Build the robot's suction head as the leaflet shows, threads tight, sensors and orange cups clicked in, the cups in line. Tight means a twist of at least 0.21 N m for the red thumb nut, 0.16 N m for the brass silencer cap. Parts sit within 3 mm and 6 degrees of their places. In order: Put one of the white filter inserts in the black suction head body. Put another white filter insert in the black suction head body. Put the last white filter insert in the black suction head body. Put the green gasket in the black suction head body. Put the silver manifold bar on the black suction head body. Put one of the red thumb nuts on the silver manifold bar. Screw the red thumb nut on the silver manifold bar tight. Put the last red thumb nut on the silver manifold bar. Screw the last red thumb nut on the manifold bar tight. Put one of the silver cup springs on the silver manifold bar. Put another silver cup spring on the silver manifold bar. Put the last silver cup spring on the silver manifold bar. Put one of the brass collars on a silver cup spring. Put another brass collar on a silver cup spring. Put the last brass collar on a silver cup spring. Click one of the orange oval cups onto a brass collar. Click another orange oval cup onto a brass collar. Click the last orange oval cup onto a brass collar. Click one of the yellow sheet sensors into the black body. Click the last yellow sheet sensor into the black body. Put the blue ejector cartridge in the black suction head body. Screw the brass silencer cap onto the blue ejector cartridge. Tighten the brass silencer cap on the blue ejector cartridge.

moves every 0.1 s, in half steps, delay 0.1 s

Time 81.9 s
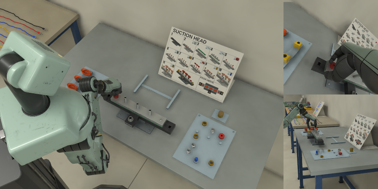C554 R452805469500600500566500575021t520529649i521585650m508553589r487548579e443788367

R521500460i498498500
R513500459i499494499
R514500474i500492499
R536500519i500493499
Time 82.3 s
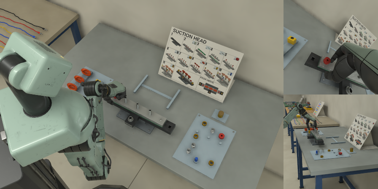C554 R457805462500600500566500575021t520529649i519586650m508553589r487548579e444789361

R555500558i500499500
R532500551
R493500525i500501500
R468498510i500501500
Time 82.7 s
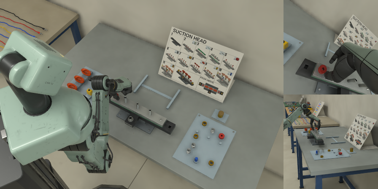C554 R463805470500600499566501575021t516528648i520583650m508553589r487548579e445787369

R464498509
R471500522t508501500
R481502534
R487500537t508507500
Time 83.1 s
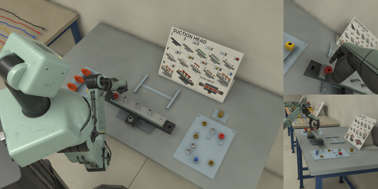C554 R458805473500600499566500575027t517522649i520584650m508553589r487548579e444787370

R488498529t505510499
R480500497t502508499
R472500470t498501500
R479498473t497498500
